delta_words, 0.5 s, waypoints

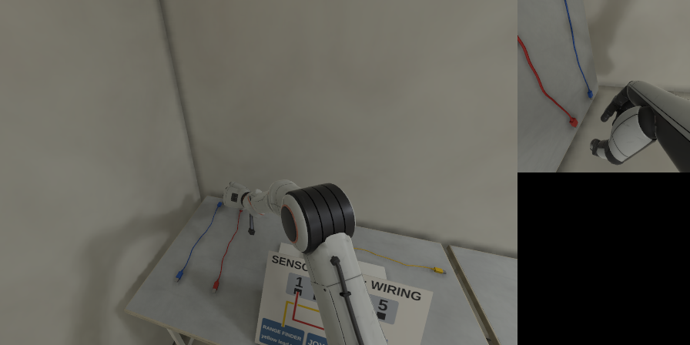R -81 711 769, 21 65 74, -96 -1 28, 25, tips 21 34 177, 21 99 178, 9 61 105, -14 57 94, -30 55 85. Base. Camera 815, 0 58 81, 100 0 0

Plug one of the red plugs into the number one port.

R left 15 down 35 away 10 tipaway 3 ccw 7 tipright 1 close 1t500500500i500500500m500500500r500500500l500500500 B500500500
